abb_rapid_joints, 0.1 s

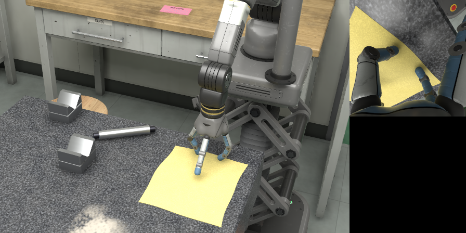R joints -85 50 89 0 41 -95, 56 435 833, 0 0 -100, -100 1 0, 45, tips 0 -29 123, 95 0 110, 0 29 123, -97 0 108. Torso joints 224. Camera -209 1466 1650, 28 -79 -55, -94 -35 3
MoveAbsJ [-85.1,50.2,88.7,0.4,41.3,-94.6], vmax, fine, tool0;
g_MoveTo 44.5;
Set_thumb [0.0,-29.2,122.8];
Set_index [94.7,0.0,109.9];
Set_middle [0.0,28.7,122.9];
Set_ring [-96.7,0.0,108.0];
Set_torso [223.7];

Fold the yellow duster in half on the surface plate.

MoveAbsJ [-85.1,50.7,88.5,0.3,41.2,-94.6], vmax, fine, tool0;
g_MoveTo 44.7;
Set_thumb [0.0,-28.9,122.4];
Set_index [97.1,0.0,107.6];
Set_middle [0.0,28.8,123.5];
Set_ring [-95.8,0.0,108.0];
